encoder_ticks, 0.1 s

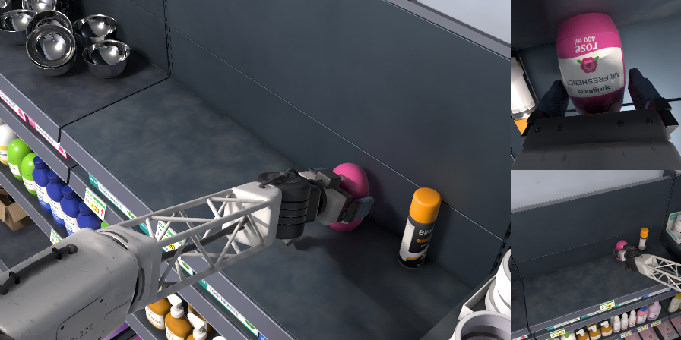R joints -13 -34 68 84 -100 12 106, 791 136 83, 91 0 -42, 0 100 0, 94. Camera 43 -408 956, 51 54 -67, 74 -68 2
1903,1660,2820,3000,913,2182,3250,94

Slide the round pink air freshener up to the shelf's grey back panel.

1902,1658,2821,3001,913,2182,3250,94
